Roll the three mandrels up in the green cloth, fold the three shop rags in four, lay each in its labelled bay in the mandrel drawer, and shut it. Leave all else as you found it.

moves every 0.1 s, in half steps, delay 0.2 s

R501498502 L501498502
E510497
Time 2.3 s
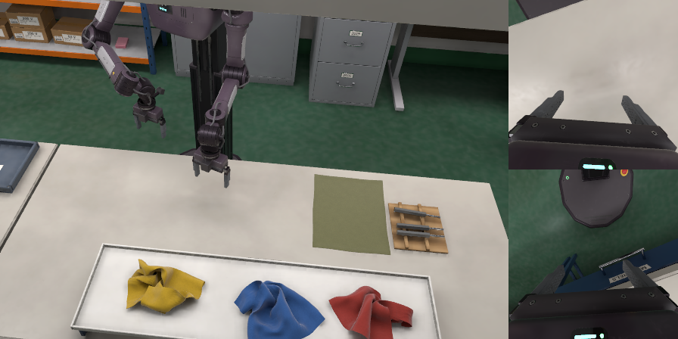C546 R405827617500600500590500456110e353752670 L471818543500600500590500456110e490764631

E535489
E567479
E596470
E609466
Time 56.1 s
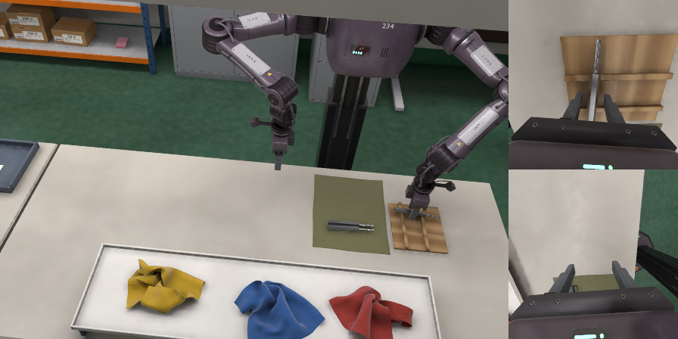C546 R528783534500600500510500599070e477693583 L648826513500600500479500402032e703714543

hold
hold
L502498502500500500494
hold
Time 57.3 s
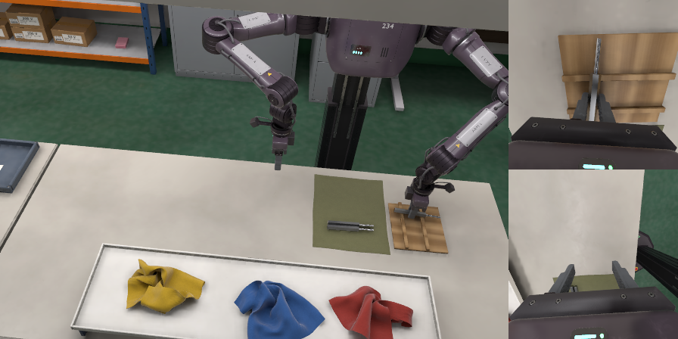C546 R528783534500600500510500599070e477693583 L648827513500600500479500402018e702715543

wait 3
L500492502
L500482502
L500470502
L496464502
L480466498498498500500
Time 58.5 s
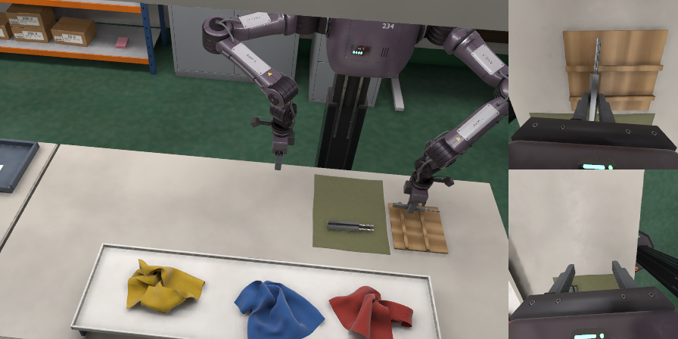C546 R528783534500600500510500599070e477693583 L643819513500600500481500402018e699712540

L425498489500494500500
L426498487498494500500
L426500485498494500500
L426498483500494500500
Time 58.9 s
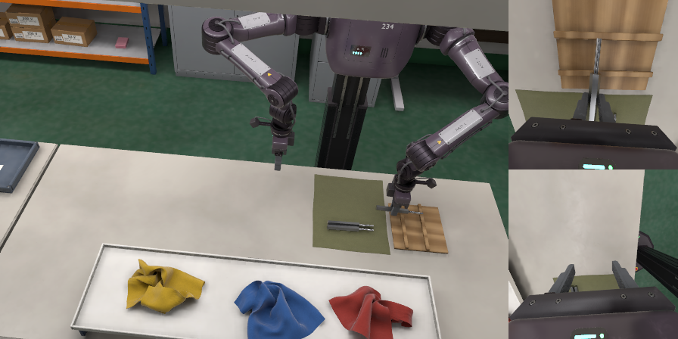C546 R528783534500600500510500599070e477693583 L624819509500600500486500401018e686716534

L426498483500496500500
L428498485500496500500
L430496485500494500500
L428496485498494500500e419500494
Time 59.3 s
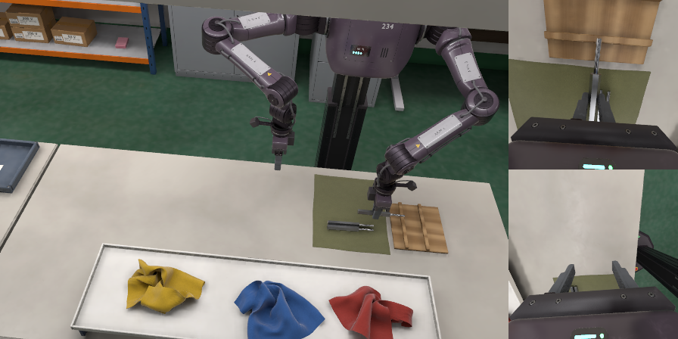C546 R528783534500600500510500599070e477693583 L609819505500600500489500401018e669719530

L428498487498496500500e417498498
L442502488498496500500
L459508490
L480512496500498502500
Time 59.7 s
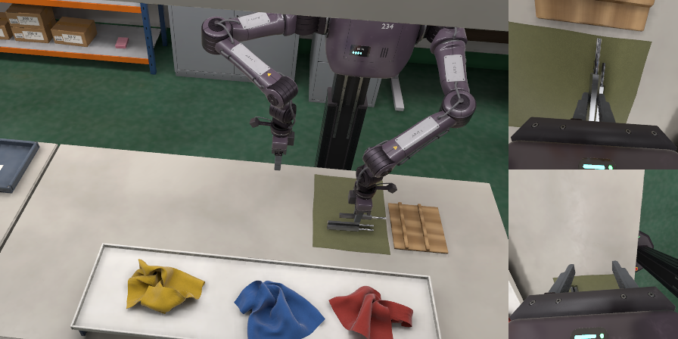C546 R528783534500600500510500599070e477693583 L593820502501600500493500400018e653719530

L494512501
L502506502
L504500504
hold
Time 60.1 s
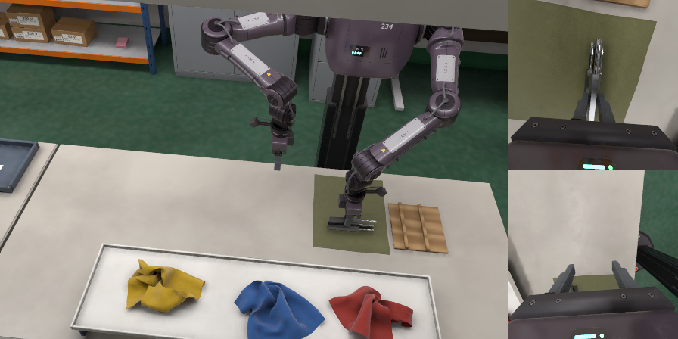C546 R528783534500600500510500599070e477693582 L589823501500600500494500400018e648721531

hold
L500500502
L500502504
L502504504
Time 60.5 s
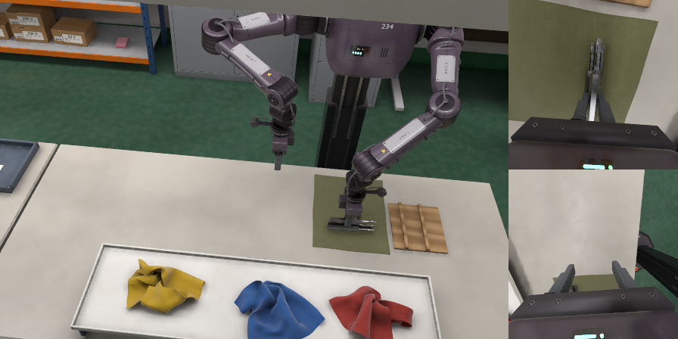C546 R528783534500600500510500600070e477693583 L589823501500600500494500400018e648721531

L502506504500502500500
L502508504
L500508502
L500504502
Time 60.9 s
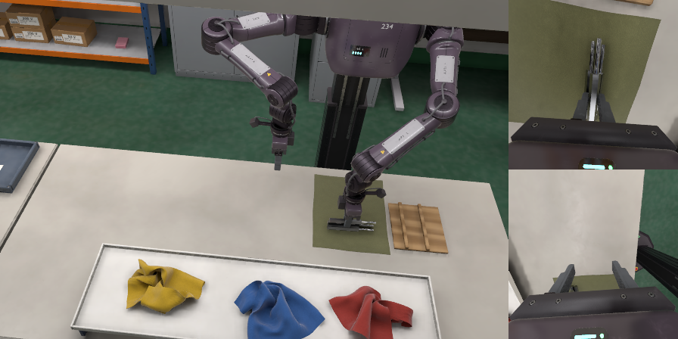C546 R528783534500600500510500599070e477693583 L589825501500600500493500400018e647722532

L502502504
hold
hold
hold
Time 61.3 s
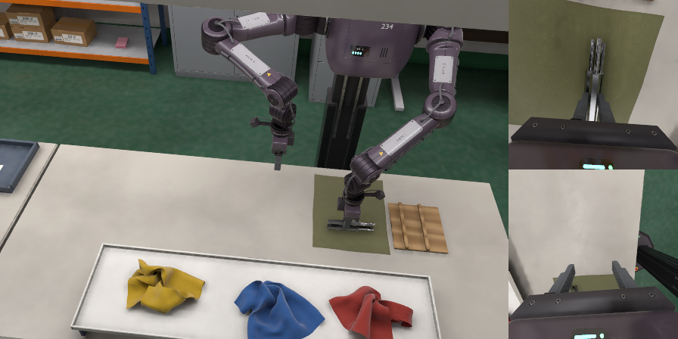C546 R528783534500600500510500599070e477693583 L588826501500600500493500400018e647722532

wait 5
L502498502500500500515
hold
L502498504500500500506
hold
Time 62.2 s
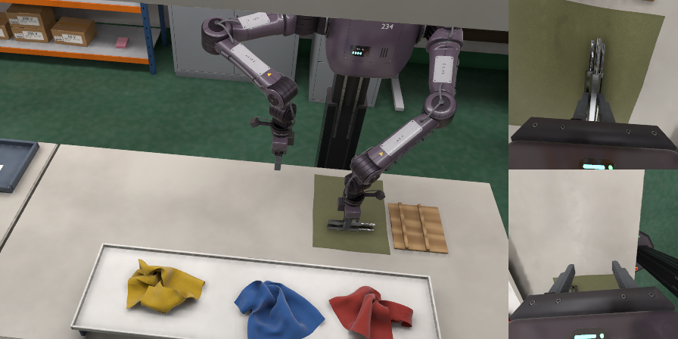C546 R528783534500600500510500599070e477693583 L588826501500600500493500400018e646722532

hold
L504498502
hold
hold
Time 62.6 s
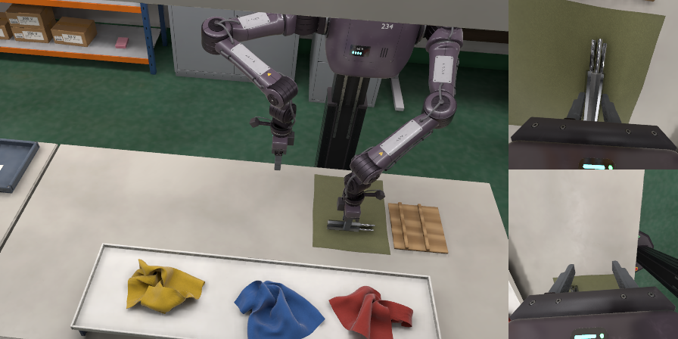C546 R528783534500600500510500599070e477693583 L589826501500600500493500400024e646722532

L502498502500500500504
hold
hold
L502498504
hold
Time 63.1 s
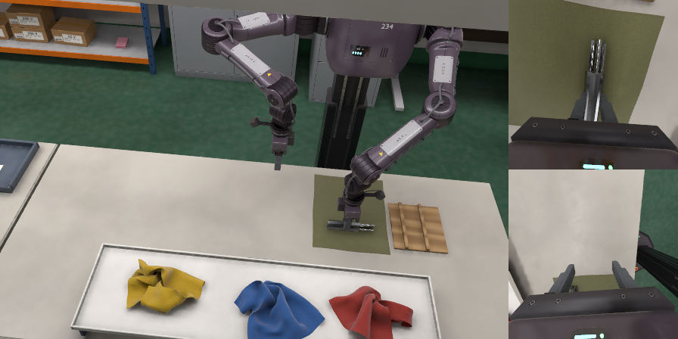C546 R528783534500600500510500599070e477693582 L589826501500600500493500400024e646722532

hold
L502498502498500500504
hold
hold
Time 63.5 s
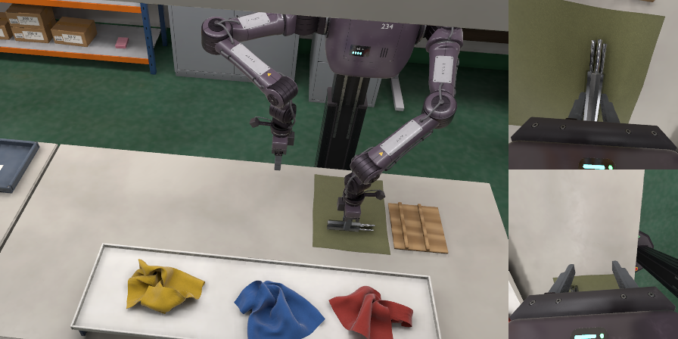C546 R528783534500600500510500599070e477693582 L588826501500600500493500400032e647722532

hold
R511506489500500500497 L504488502
R520514474500500500490 L504476504
R532522457 L506464501
R542530442 L508456499
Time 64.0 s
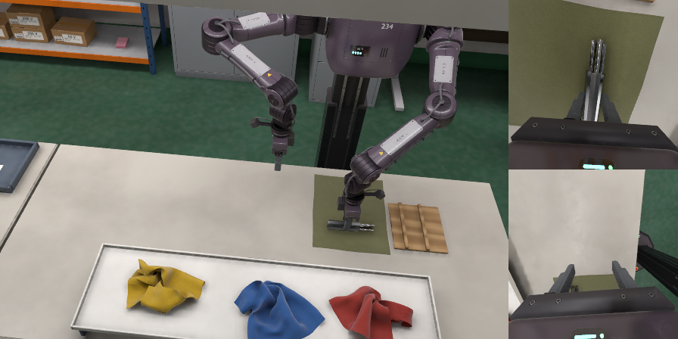C546 R529784532500600500510500599070e479694579 L589824501501600499494499400032e648721532

R548532437 L513460493
R546532437498500500488 L519472486502502502504
R544532437 L526484477
R546534437498498500495 L529494473
